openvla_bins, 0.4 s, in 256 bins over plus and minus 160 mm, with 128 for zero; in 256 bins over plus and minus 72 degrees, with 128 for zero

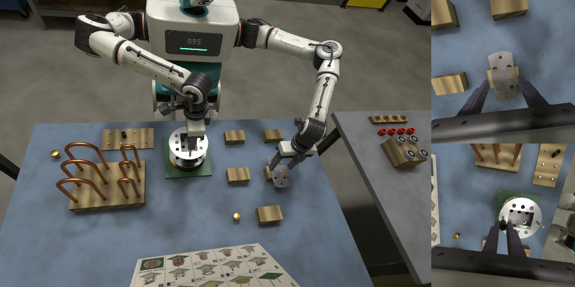R -82 0 775, -15 53 84, -14 -85 51, 18. L 266 95 931, -14 53 84, 98 -4 19, 73. Base. Camera 872, 15 -53 -84

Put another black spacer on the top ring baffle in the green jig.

125 135 140 128 128 128 18 128 128 128 128 128 128 145 128 128 128
